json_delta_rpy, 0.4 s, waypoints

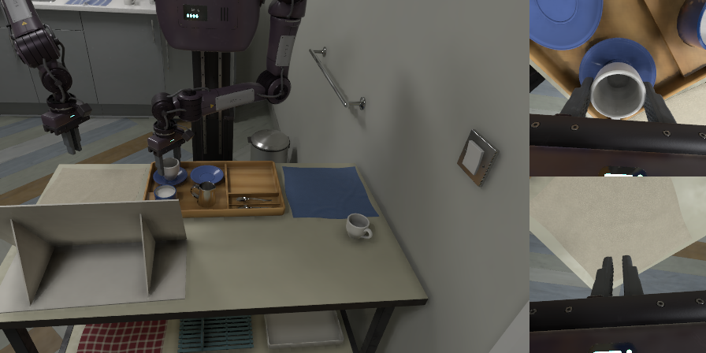R 286 -377 163, 0 0 -100, 87 -49 0, 11. L 218 -131 57, 0 0 -100, 77 -63 0, 60. Base. Camera 1239 42 758, -81 11 -58, 8 99 7

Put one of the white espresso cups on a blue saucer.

{"right": {"position": {"x": 0.0, "y": 0.0, "z": -0.1}}, "left": {"position": {"x": -0.7, "y": -0.1, "z": -4.0}, "grip": 0.50}, "base": {"forward": -0.1, "left": -0.1, "turn_left": 0.0}}
